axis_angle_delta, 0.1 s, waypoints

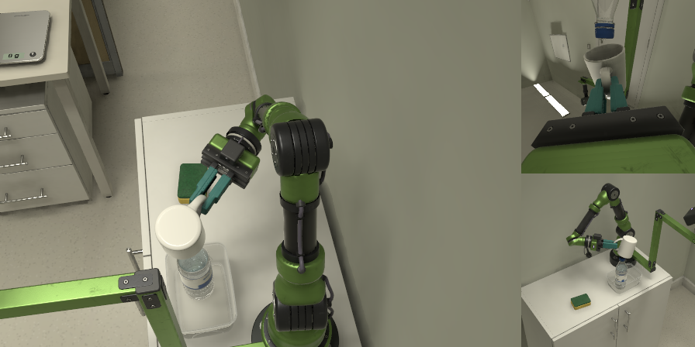R 182 139 1091, -77 64 -6, -62 -76 -21, 14. Camera -350 119 1939, 56 -9 -82, -17 -99 -1

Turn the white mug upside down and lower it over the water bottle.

position: 1.1 -0.2 -0.4; rotation: -0.46 0.87 -0.16 10.9; gripper: 0.0
